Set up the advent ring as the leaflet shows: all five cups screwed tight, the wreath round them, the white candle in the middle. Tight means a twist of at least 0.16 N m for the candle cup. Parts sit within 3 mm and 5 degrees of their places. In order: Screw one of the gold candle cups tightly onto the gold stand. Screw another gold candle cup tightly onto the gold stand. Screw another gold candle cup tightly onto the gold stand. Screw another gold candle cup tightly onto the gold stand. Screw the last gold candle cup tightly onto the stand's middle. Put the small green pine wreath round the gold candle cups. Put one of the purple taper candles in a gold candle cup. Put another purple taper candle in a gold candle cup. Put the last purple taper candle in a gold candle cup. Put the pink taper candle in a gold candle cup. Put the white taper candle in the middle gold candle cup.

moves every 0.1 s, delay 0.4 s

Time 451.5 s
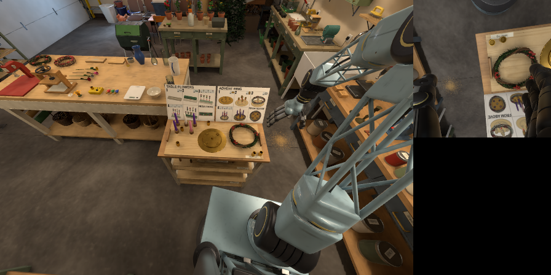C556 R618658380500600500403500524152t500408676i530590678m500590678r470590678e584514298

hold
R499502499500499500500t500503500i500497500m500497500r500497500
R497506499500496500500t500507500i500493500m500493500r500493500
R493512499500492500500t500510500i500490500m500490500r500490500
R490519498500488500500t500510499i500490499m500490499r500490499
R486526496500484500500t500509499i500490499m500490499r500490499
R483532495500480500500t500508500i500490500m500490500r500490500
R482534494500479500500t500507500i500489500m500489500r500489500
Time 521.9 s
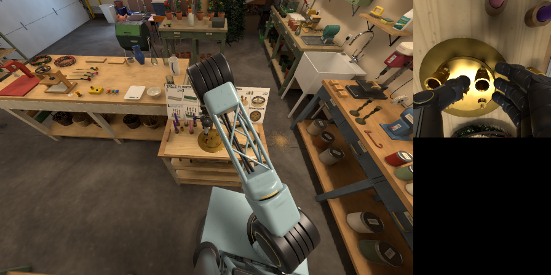C556 R504721416500600500502500600041t500467676i530530678m500531678r470530678e506562342

R500500500500446501500
R500500499500445501500e526499509
R501500500500445500500
R500500500500445500500
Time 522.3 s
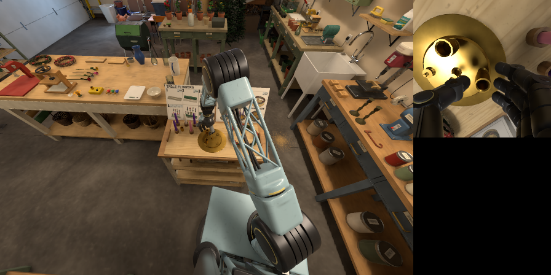C556 R505721416501600500437500577041t500467676i530530678m500531678r470530678e517560346

R500500500500446500500
R501500500500446500500
R500500499500445500500
R499500500500445500500
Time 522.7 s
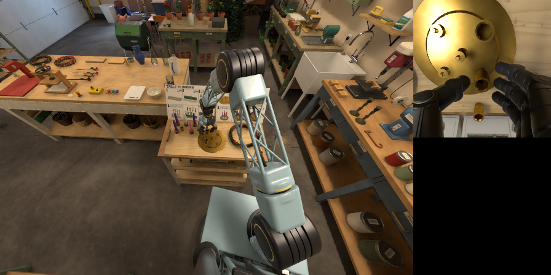C556 R504721416500600500400500499041t500467676i530530678m500531678r470530678e528560350

R500500500500446500500
R501500500499446500500e526508507
R501500500499447500500
R500500500500461501500
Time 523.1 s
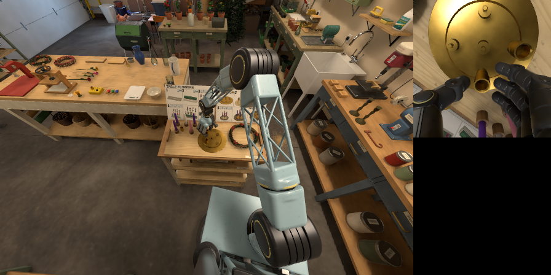C556 R504721416500600500431500428041t500467676i530530678m500531678r470530678e540561353

R500500500500482501500
hold
R499500500500500500500
Ri500501500r500501500
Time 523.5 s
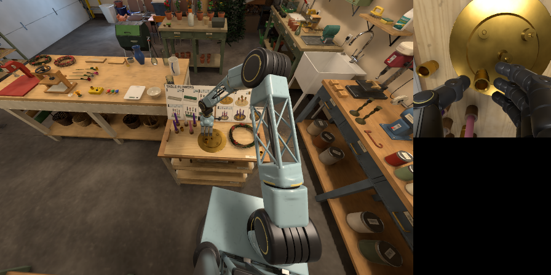C556 R504721416501600500503500400041t500467676i530530678m500531678r470530678e551564357

Rt500503500i500497500m500496500r500497500
Rt500507500i500494500m500493500r500494500
Rt500510500i500490500m500490500r500490500
Ri500494500m500494500r500493500
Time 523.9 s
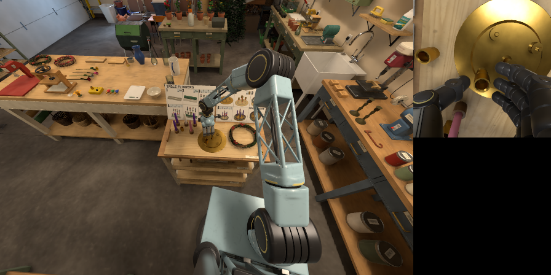C556 R504721416500600500519500402041t500467676i530530678m500531678r470530678e554565357

Rt500506498i500498499m500497499r500498499
Rt500513495i500496498m500493497r500496498
Rt500522490i500491496m500487495r500492496
Rt500522490i500491497r500491497
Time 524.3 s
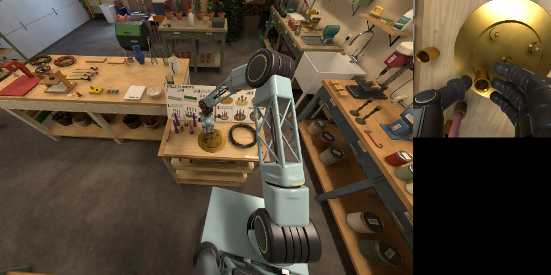C556 R504721416500600500519500402030t500472676i530525678m500525678r470525678e554565357

R500499498500511500500t500522491i500492498m500484495r500492498
R500499498500527500500m500483495
R500498498500541500500i500497500m500482495r500497500
R501498497500550500500i500498500r500498500
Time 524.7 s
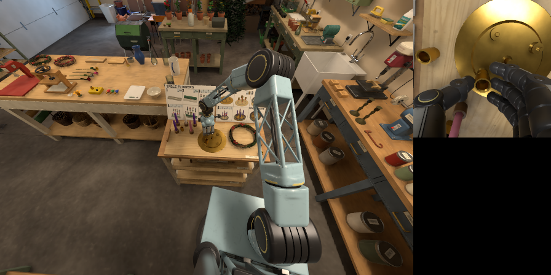C556 R504721416500600500519500402024t500477675i530519676m500524678r470519676e554565357

R500499497500554500500t500521491i500498500m500481494r500498500
R500499497500556499500m500480494e468491490
R500499497500556499500t500521492
R499499497500556499500t500520492m500481494
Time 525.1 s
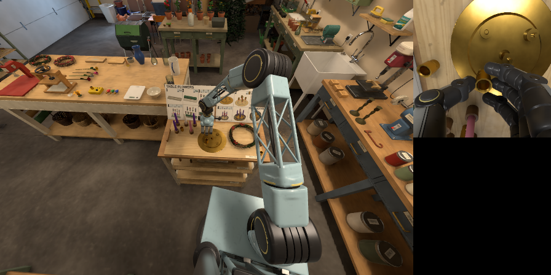C556 R504721416500600500486500401024t500478674i530511674m500525678r470512674e550564356

R499499498501556500500t500519492i500501500r500501500
R498499498501556500500t500518493i500501501r500501501
R498499498500556499500m500482495
R498499499500556499500t500517494i500501501r500501501e466500489
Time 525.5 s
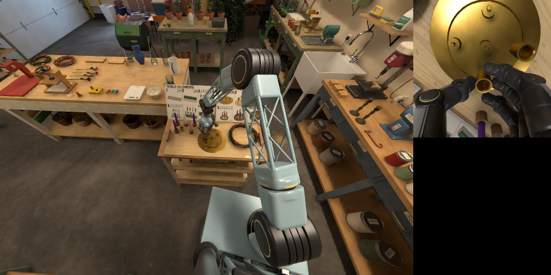C556 R505721416500600499420500440023t500478674i530510674m500525678r470510674e539561353

R498499499500556499500t500516494i500501500r500501500
R498499499500556500500
R498499500500555500500t500515494i500501500m500483495r500501500
R498499500500555500500t500514495i500502501r500502501e468504489
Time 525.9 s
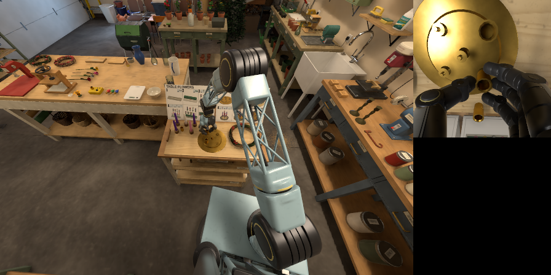C556 R505721416499600500400499506024t500478675i530510674m500525678r470511674e528560350

R498499500500556499500
R498499501500556499500
R499499501500555499500i500499500m500482495r500499500
R499499501500554500500
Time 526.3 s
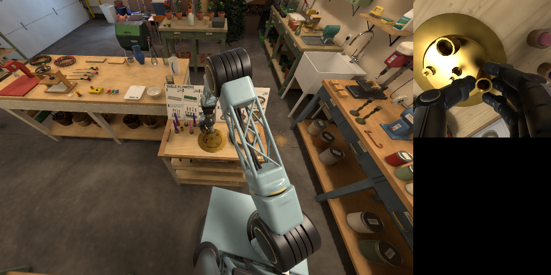C556 R505721416500600500443500582024t500478675i530511675m500525679r470512675e516560346

R499500501500553500500m500483495
R500500501500552500500i500501500r500501500
R500500501500551499500t500513495e473512489
R500500501500550499500
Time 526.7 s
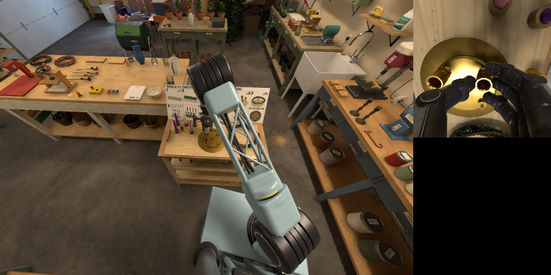C556 R505721415500600500509500600024t500478675i530513675m500525679r470513675e504563342

R501500501500549500500t500512496
R501500501500549500500e478513490
R501499501500548500500
R501500500500547500500t500513495m500484495e477516490
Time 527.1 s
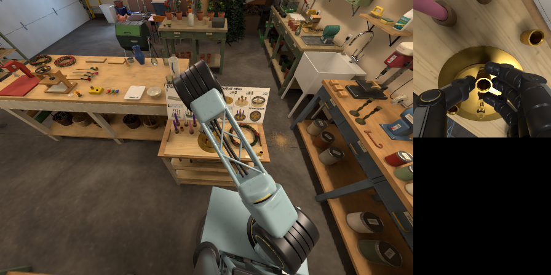C556 R504721415500600500581500559024t500478675i530513675m500525679r470513675e494567338

R501500500500547500500e476518489
R501500499500546499500
R501500499500546499500
R502500499500546500500e485514493
